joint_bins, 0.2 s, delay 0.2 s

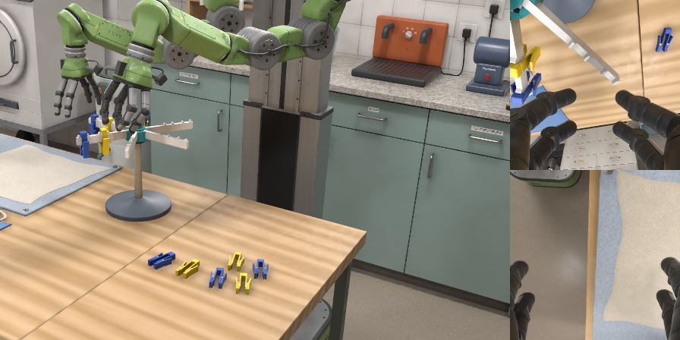R joints 46 -21 67 67 118 151 67, 346 -473 164, 0 0 -100, 100 7 0, 126, tips 18 -74 147, 18 74 147, -18 74 147, -18 -74 147. L joints -27 25 48 42 34 -114 -44, 649 -72 271, 36 -11 -93, 30 95 0, 38, tips 18 27 146, 18 -26 146, -18 -27 146, -18 27 147. Torso joints 847. Base. Camera 1740 828 741, -83 -42 -38, -47 88 5

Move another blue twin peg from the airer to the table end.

128 128 128 128 128 128 128 255 128 128 128 128 128 128 128 128 128 128 128 128 119 175 87 99 120 149 113 76 128 128 128 128 128 128 128 128 128 128 128 128 128 128 128 128
